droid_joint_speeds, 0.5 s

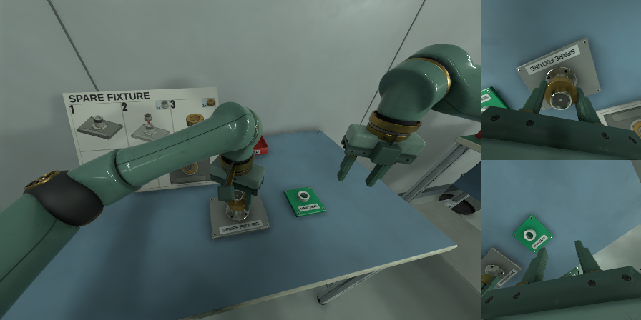R joints 138 75 -107 125 -116 122 -143, 402 -340 132, 0 0 -100, -50 -87 0, 50. L joints 94 0 -74 91 130 -134 -79, 451 -66 59, 0 0 -100, 60 80 0, 49. Torso joints 219. Base. Camera 204 -19 402, 75 -17 -64, -22 -98 0

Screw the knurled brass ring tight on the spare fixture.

[-0.01, 0.00, 0.00, 0.00, 0.00, -0.01, 0.00, 0.54, -0.09, -0.03, 0.09, -0.01, 0.02, -0.16, -1.59, 0.42, 0.001, 0.000, 0.000, 0.000]
